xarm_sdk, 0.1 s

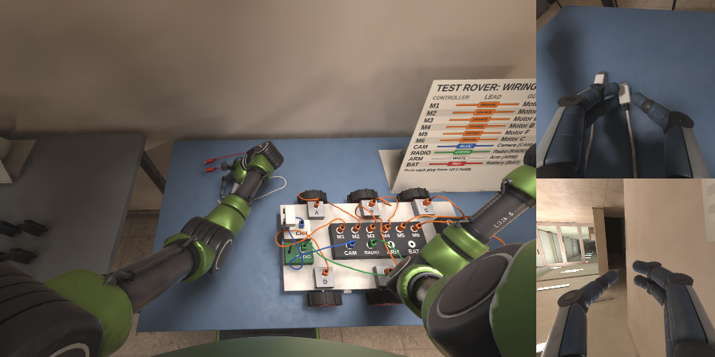R 345 -770 1217, 29 -94 -19, 95 30 -6, 20, tips 0 -19 145, 12 18 146, -12 18 147. L 506 143 822, -50 58 -64, 86 42 -29, 15, tips 0 16 143, 12 -16 145, -12 -17 145. Base. Head -1 60. Camera 101 -4 1647, 50 -1 -87, -3 -100 0
right.set_servo_cartesian([344.7, -769.7, 1217.1, -163.1, 78.4, 124.4])
right.set_gripper_position(136)
right.move_thumb(0.0, -19.2, 145.4)
right.move_index(11.5, 17.9, 146.4)
right.move_middle(-11.5, 18.4, 146.8)
left.set_servo_cartesian([505.9, 143.0, 822.3, -155.4, -45.1, 98.1])
left.set_gripper_position(104)
left.move_thumb(0.0, 15.7, 142.8)
left.move_index(11.5, -16.5, 145.1)
left.move_middle(-11.5, -17.0, 145.2)
base.move(0.0, 0.0, 0.0)
head.move(-1.5, 60.0)

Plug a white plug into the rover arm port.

right.set_servo_cartesian([344.7, -769.8, 1217.0, -163.1, 78.4, 124.4])
right.move_thumb(0.0, -19.4, 145.0)
right.move_index(11.5, 18.2, 146.5)
right.move_middle(-11.5, 19.0, 146.5)
left.set_servo_cartesian([505.5, 143.0, 819.5, -155.5, -45.1, 98.1])
left.set_gripper_position(164)
left.move_thumb(0.0, 21.9, 145.6)
left.move_index(11.5, -21.0, 147.1)
left.move_middle(-11.5, -20.8, 147.0)
